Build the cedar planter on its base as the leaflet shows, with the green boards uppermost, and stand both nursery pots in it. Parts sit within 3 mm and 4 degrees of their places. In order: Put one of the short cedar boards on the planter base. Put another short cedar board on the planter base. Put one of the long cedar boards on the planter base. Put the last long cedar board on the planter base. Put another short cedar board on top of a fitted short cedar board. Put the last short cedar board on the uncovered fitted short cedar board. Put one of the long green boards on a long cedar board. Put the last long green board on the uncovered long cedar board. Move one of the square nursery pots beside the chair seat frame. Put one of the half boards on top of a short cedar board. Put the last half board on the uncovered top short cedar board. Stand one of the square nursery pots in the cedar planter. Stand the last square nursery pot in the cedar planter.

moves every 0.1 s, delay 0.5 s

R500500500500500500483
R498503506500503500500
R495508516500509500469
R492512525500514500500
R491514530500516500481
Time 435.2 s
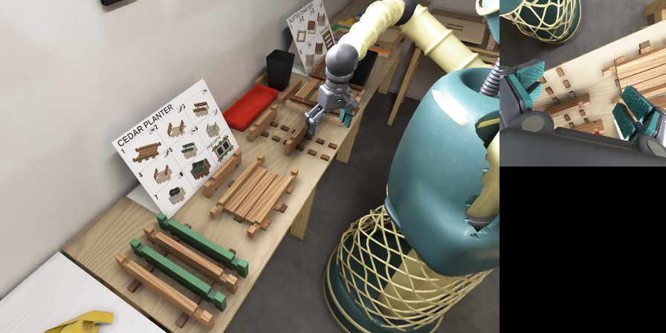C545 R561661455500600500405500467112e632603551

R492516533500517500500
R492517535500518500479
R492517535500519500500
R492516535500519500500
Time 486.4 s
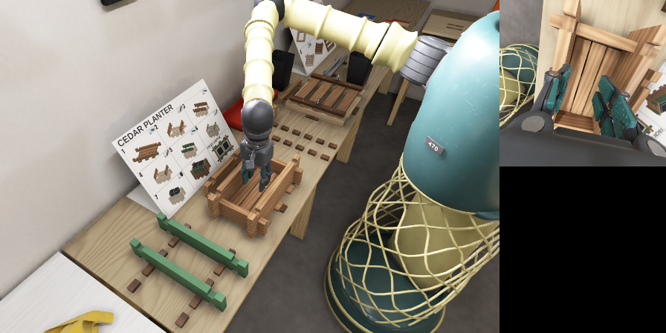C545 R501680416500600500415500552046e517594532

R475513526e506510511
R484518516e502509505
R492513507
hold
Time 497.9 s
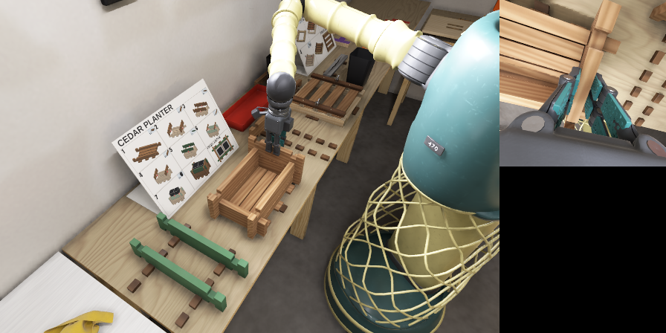C545 R520682454499600502551499586018e542602569

R501492501500499501500
R500480501500498501508
R498475504500496500500
R495478508501494500500
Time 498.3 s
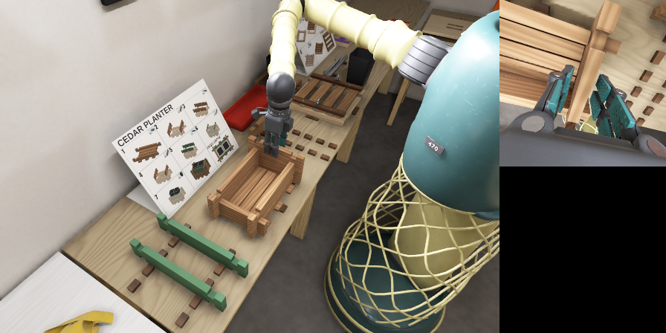C545 R520682454499600502551499586039e542602569

R492486516501489500500
R489494523500484499500
R487499530500480499500
R485500535501476500500
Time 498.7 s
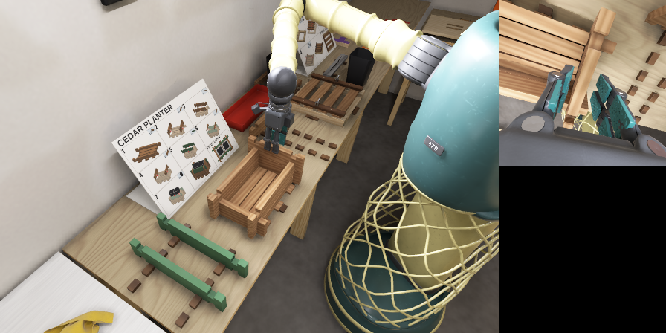C545 R520676454498600501549500587046e543601570

R486500538501473500500
R491500539501473499500
R494503540501473499500
R495506540500473500500
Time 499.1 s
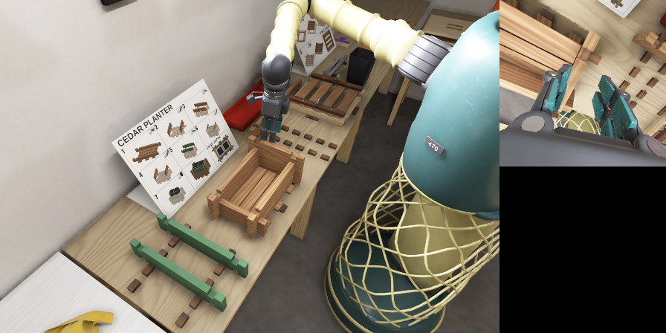C545 R515671465498600501527500596047e552603578

R496510540500473500500
R497512539501473499500
R499513540501473499500
R502513541501473500500
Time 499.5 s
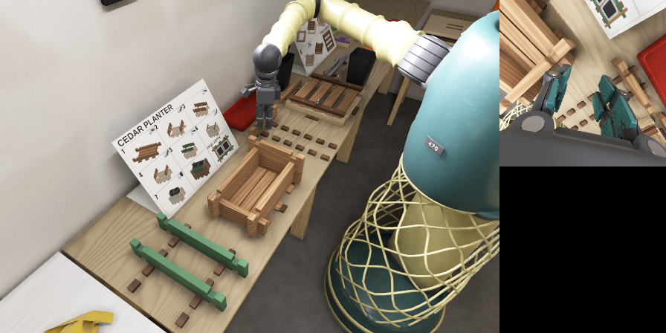C545 R510672480499600501492499600047e562609586

R506512540500474500500
R508513539500474500500e538517512
R509514533501478500500
R508515525501484500500
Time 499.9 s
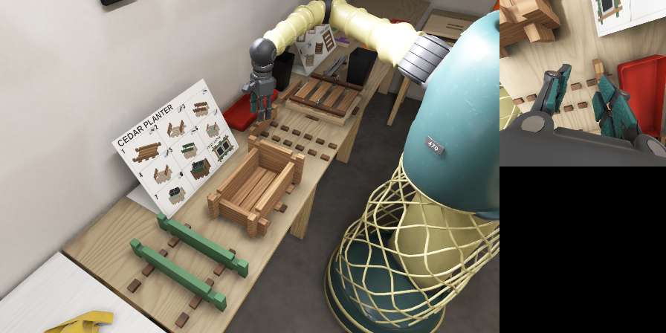C545 R508676498500600500452500588047e577618595

R504511515501490500500
hold
R500500500
hold
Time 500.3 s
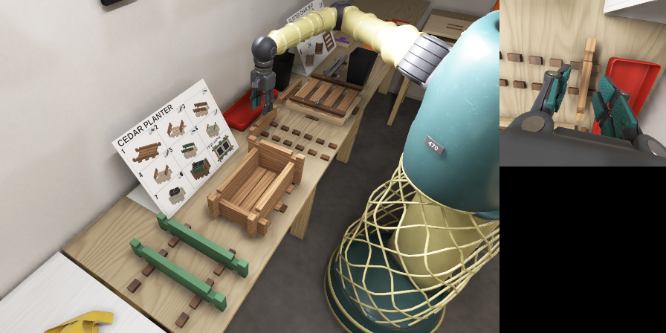C545 R511682516500600499422500562047e593627601

R501499499500500500492
R501505499
R501515499
R501522499
